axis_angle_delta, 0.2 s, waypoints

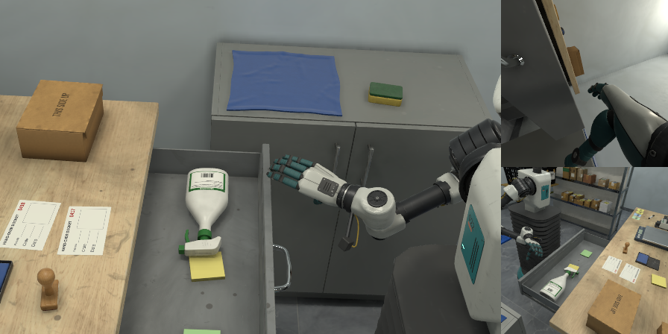R 341 -424 119, 42 -69 -58, 81 0 59, 96, tips 15 -26 115, 21 119 116, 4 119 117, -13 120 114, -28 117 93. Camera 504 745 1154, -4 -77 -64, -100 0 6

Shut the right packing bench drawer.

position: -2.9 0.0 -4.3; rotation: 0.04 -0.35 0.94 8.1; thumb: 0.0 0.0 0.0; index: 0.0 0.0 0.0; middle: 0.0 0.1 0.0
